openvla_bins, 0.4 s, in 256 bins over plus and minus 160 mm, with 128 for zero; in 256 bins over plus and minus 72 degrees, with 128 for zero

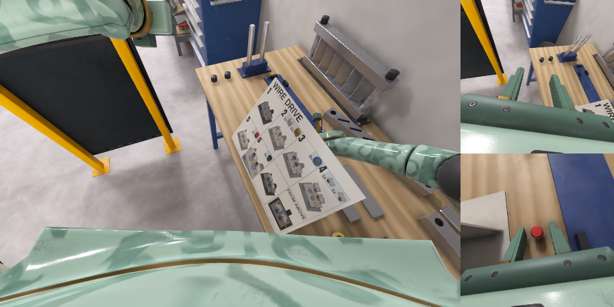R 270 -66 780, -23 -17 96, 94 -31 17, 40. L -162 -291 433, 2 -43 90, 100 3 -1, 46. Base. Camera 660, 0 -50 -87

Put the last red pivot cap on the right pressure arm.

128 128 128 128 128 128 0 128 128 128 128 128 128 106 128 128 128
